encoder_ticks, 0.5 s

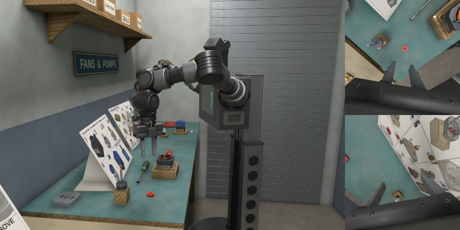R joints 124 50 -126 110 -75 16 94, 484 -391 987, 1 0 -100, 78 -62 1, 94. L joints 126 48 -134 97 -72 22 61, 515 435 992, -2 0 -100, -95 -31 2, 35. Torso joints 704. Base. Camera 612 1471 1344, -18 -97 -19, -98 18 0
3454,2620,620,3299,1196,2232,3115,94,3481,2593,524,3151,1228,2298,2747,35,704,0,0,2048

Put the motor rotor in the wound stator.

3456,2620,621,3301,1195,2234,3117,94,3351,2423,498,2762,1252,2417,2566,38,703,0,0,2048
